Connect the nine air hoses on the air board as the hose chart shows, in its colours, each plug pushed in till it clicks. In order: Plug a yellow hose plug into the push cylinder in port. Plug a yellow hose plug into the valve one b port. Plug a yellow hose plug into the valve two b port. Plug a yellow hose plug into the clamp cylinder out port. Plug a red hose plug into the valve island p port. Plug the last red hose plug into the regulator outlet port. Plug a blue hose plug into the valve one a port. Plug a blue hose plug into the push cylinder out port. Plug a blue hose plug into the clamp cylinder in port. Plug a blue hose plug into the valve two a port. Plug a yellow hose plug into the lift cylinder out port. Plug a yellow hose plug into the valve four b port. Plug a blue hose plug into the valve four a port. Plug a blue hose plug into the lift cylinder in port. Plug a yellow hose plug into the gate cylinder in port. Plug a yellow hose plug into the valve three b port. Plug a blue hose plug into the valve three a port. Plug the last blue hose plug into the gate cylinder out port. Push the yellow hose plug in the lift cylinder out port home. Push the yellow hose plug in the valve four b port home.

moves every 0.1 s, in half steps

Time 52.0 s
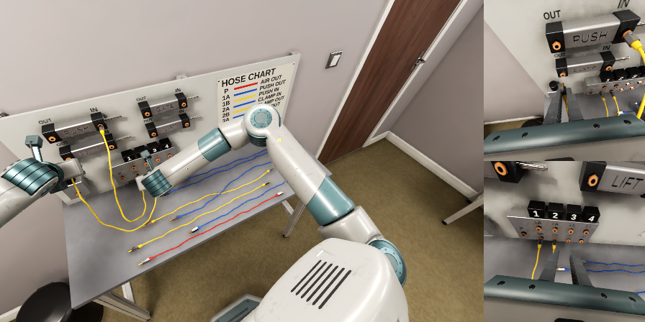C550 R423686381470571564591500542027e517607368 L366653356465571561587500550013e374599232

L489494530e508492532
L489494530
L490496523
L492496517
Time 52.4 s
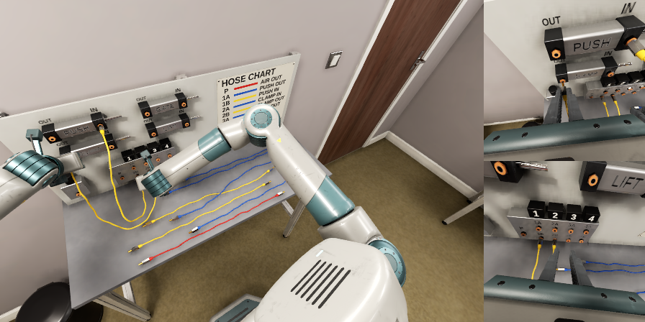C550 R423686381470571564591500542027e517607368 L364653361465571561587500550013e375598236

L496496512
L496496512
L497498510500500500500
hold
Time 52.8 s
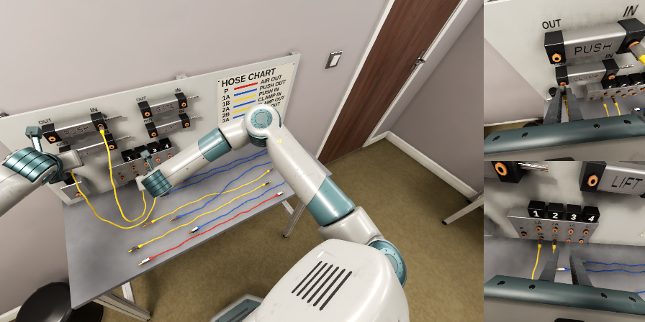C550 R423686381470571564591500542027e517607368 L363652362465571561587500550013e375597238

hold
hold
L497498510
L492500519
L488500524
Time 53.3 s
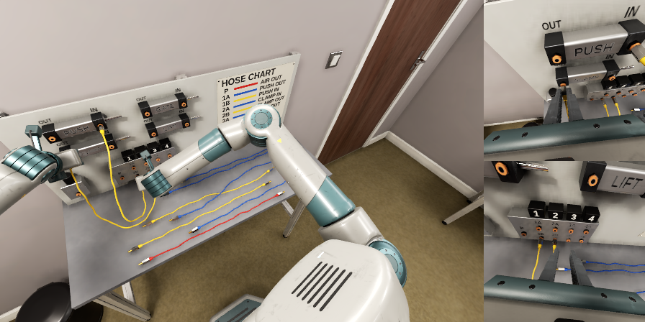C550 R423686381470570564591500542027e517607368 L363652363465572560587500550013e375597239

L488500528
hold
hold
hold
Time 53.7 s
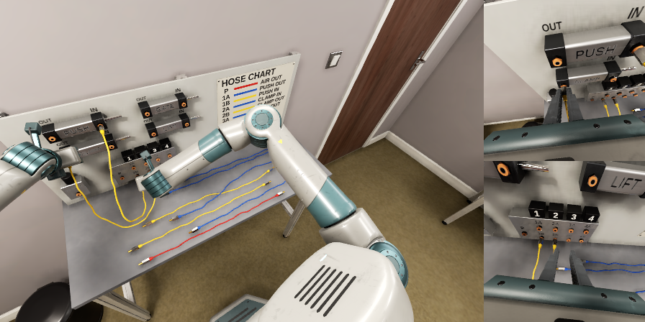C550 R423685380470570564591500542027e516607367 L362652364466573559587500550013e376597241

hold
L494500513
L497500510506500502514
hold
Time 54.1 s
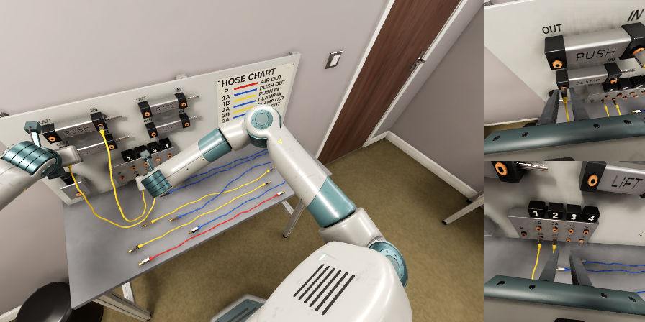C550 R423686381470571564591500542027e517607368 L361653366466572560587500550027e376597241

L502502504
hold
R509492492502502501500 L510486487
R524498496502506501500 L515476478
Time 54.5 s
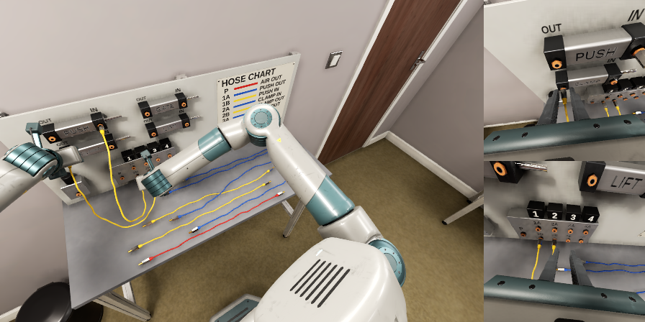C550 R423686381470570565591500541027e517607368 L362652365465571561587500550027e375598240

R544508499500512500500 L519464469502496501500
R578516508500522500500 L529450454500484500500
R607518511500532500503 L539444442500472500503e514460486
R620518514500536500500 L541460438500462500500e520454501
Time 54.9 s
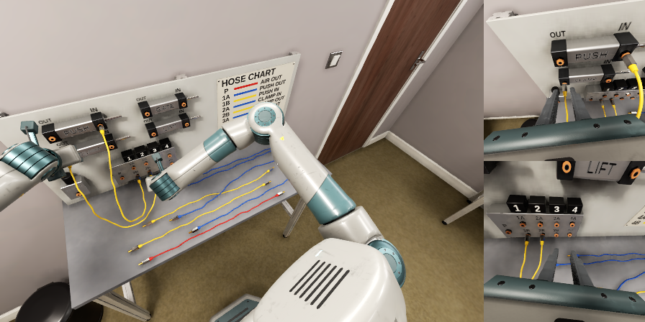C550 R435688382479570568596501530030e520607370 L366645358460571558582499558030e376594236

R622516513500538500493 L541486438499456502494
R624518512500540500500 L538516433499452502500
R626522509500542500500 L537540427500450500500
R633522504500542497500 L542560421500450500500
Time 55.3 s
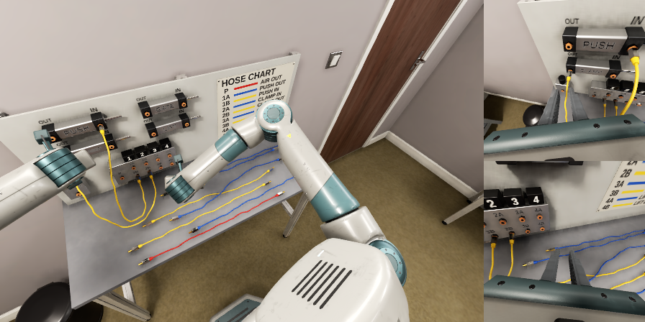C550 R455692385493570571600501508023e526607374 L372648347446571545563499577024e379589238

R638520500500544497500 L549574419500452500500
R644520499500544497500 L556584420497452500500
R648522500500546500500 L562588422497452500500e517504575
R649524499500546500500 L569590430497452500500e523506593
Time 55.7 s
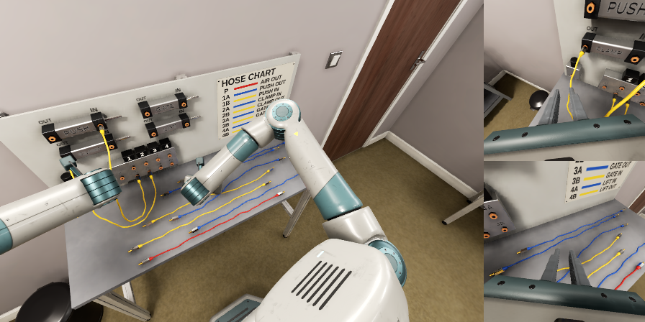C550 R478695385511570570599501484023e533609378 L381661335436571529541499591024e380589245

R649526499500548500500e553512524 L573588438500450500500e529512605
R648524498500548497500e546492516 L578588444500450500500
R646522499500548497500e550486514 L580588448498450499500
R646520499498548499500e560496517 L581588450498452499500
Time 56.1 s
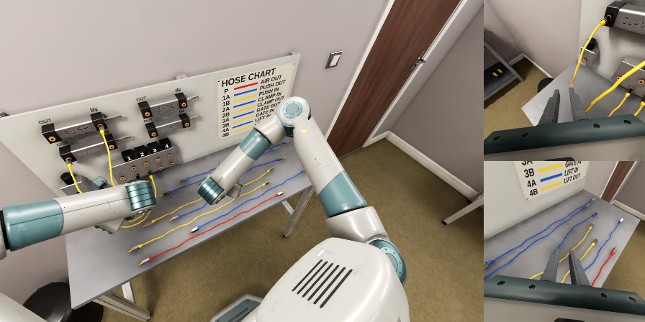C550 R501699385529570565591501459023e542609381 L393676326430571510514499599024e385592263

R646522499498548499500 L583592451498452499500
R648524500500548500500 L581598450500452500500
R648526500500548500500 L580602451500452500500
R648528498500548500500 L577604449500452500500
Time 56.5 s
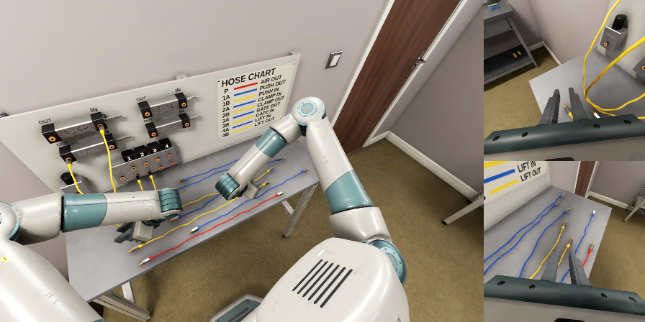C550 R525704386544571555577501436023e555611386 L406692318430571491487499599024e391602281

R643528494498546499500 L574600449498452499500e538584584
R637530492500544497500 L570588451498454499500e547558576
R627528491500540497500 L567574454500458500500e552536567
R602524491501532498500 L553554463500466500500
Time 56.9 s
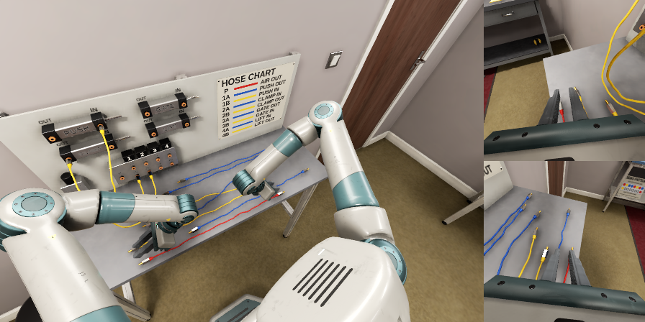C550 R547709386557570543560500420023e571615389 L418707311434571474463500593024e398612294

R572518493500522500500 L537538473500476500500
R539508496 L520522485
L507512491501492498500
hold
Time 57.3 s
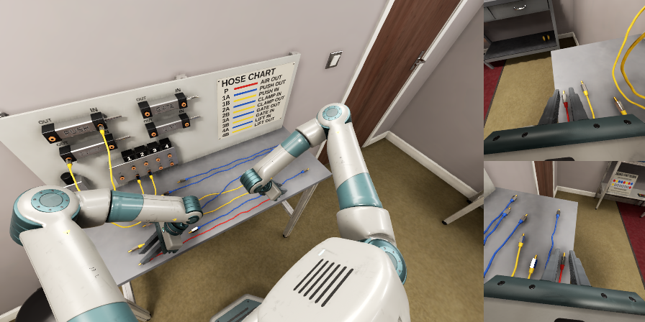C550 R554711385559571538554500416023e579618389 L421711309437571468455500589024e401615298

R501498498
L501498498500500500500
hold
hold
